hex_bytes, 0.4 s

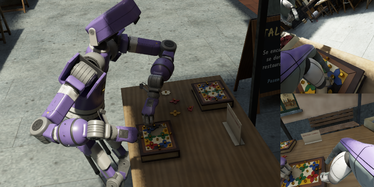R -107 923 1198, 17 70 69, 97 0 -24, 15, tips 15 26 124, 15 68 125, 6 44 74, -10 40 66. L -49 1048 1442, -1 100 -1, 37 1 93, 7, tips 15 -31 124, 16 -63 126, 6 -43 74, -10 -40 66. Base. Camera 1135, -4 51 86, 100 9 0

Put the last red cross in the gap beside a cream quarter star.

800800800800800800D9A8008008008008008008008008008008008007B6AEA7887D27EA5EBDE97FF8188007FA7E5801800800800800800800800800800
